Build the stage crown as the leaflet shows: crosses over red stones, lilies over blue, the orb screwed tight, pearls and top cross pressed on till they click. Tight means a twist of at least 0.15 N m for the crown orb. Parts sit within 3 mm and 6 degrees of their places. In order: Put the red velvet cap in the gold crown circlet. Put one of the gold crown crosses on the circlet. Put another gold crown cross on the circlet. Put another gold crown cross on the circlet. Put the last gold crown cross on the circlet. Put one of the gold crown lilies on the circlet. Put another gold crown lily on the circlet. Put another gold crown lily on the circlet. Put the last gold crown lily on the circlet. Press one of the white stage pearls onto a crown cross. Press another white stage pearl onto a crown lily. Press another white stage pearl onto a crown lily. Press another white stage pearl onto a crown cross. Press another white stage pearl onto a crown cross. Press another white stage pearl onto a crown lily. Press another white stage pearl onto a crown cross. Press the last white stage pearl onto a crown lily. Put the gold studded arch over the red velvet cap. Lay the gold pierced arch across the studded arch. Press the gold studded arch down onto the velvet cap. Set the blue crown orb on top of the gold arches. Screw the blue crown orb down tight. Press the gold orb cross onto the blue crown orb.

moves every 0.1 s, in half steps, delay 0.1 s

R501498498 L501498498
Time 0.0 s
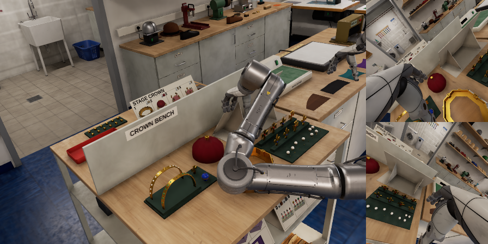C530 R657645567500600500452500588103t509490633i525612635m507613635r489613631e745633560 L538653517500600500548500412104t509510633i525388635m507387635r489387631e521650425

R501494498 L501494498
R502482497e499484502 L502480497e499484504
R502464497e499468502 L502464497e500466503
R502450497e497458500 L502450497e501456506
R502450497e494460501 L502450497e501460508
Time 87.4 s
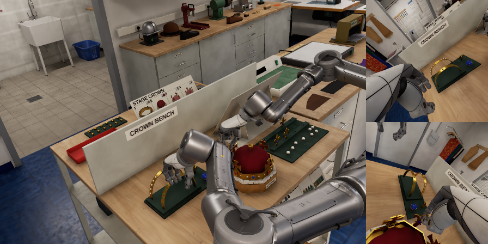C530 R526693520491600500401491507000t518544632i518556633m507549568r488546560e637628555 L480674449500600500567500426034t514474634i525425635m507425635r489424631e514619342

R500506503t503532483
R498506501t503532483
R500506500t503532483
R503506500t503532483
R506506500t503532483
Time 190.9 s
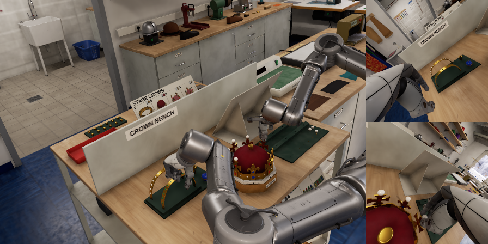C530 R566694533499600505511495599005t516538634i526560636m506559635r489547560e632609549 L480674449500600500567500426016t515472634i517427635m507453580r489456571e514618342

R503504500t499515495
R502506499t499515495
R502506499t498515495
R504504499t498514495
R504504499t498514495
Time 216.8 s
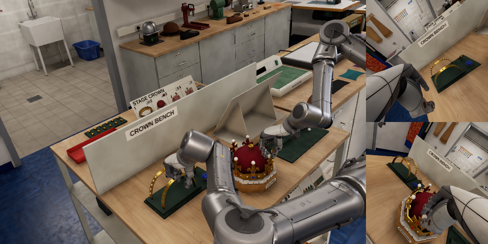C530 R564693501495600501417495556005t517539634i526561636m507559634r489547560e635596545 L480674449500600500567500426016t515472634i517427635m507453580r489456571e514618342

Rt499514495
R503504500t499514495
Rt499514495
Rt499514495m500497499
Rt499514496
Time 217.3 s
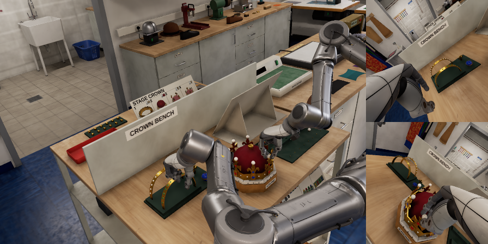C530 R564694501495600501417495556005t517538634i526561636m507559634r489547560e635597546 L480674449500600500567500426016t515472634i517427635m507453580r489456571e514618342

Rt499514496
Rt499515496
R504498499t499515495
R506492498t499515495m499498500
R506490495t499515495
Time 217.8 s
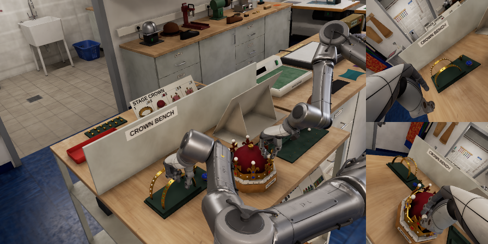C530 R564693501495600501417495556005t517539634i526561636m507559634r489547560e635596546 L480674449500600500567500426016t515472634i517427635m507453580r489456571e514618342

R506490492t499514495m500497499
R506492495t499514495
Rt499514495
R503498500t499514495i498488495
Rt499514495
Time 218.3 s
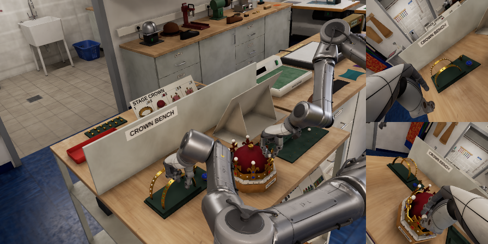C530 R565692500495600501417495556005t517539634i526561636m507559635r489547560e635595545 L480674449500600500567500426016t515472634i517427635m507453580r489456571e514618342

Rt499514495
R501500502t499514495i497489496
R501504504t499514495
R501506504t499514495
R501504504t499514495
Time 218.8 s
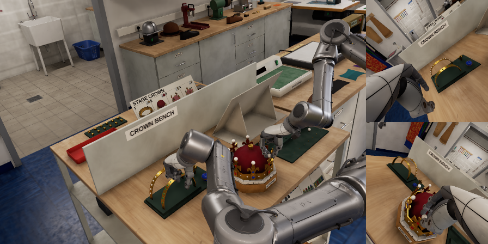C530 R564692500495600501417495556005t517539634i526560636m507559635r489547560e635596545 L480674449500600500567500426016t515472634i517427635m507453580r489456571e514618342

R503504503t499514495
R501504502t499514495
R503502500t499514495
R503502500t499514495
Rt499514495
